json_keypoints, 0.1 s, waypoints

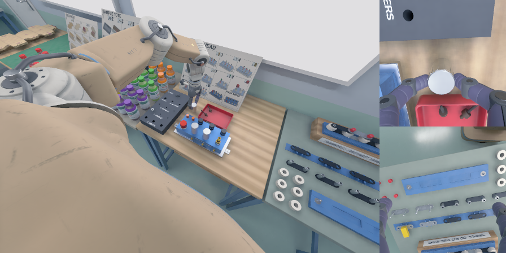R 452 -432 275, 0 0 -100, 0 100 0, 126, tips 0 -74 146, 0 74 147. L 476 412 9, 0 0 -100, 98 22 0, 25, tips 0 20 145, 0 -22 146. Base. Head 44 55. Camera 70 51 575, 41 40 -82, 70 -72 0
{"right": {"points": [452.2, -432.1, 395.1, 451.9, -505.1, 275.1, 451.9, -359.0, 275.1], "thumb": [0.0, -74.4, 146.1], "index": [0.0, 73.6, 146.7]}, "left": {"points": [476.8, 411.8, 129.0, 498.3, 416.8, 8.9, 454.3, 406.8, 9.1], "thumb": [0.0, 19.6, 145.1], "index": [0.0, -22.2, 145.8]}, "base": [0.0, 0.0, 0.000], "head": [0.769, 0.961]}

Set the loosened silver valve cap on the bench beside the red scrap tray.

{"right": {"points": [452.1, -432.3, 395.0, 451.9, -505.4, 275.0, 451.9, -359.3, 275.0]}, "left": {"points": [476.7, 411.8, 126.8, 491.6, 415.1, 6.8, 461.2, 408.6, 6.8], "thumb": [0.0, -13.9, 124.9], "index": [0.0, 27.6, 112.9]}, "base": [0.6, 0.0, 0.000], "head": [0.762, 0.959]}
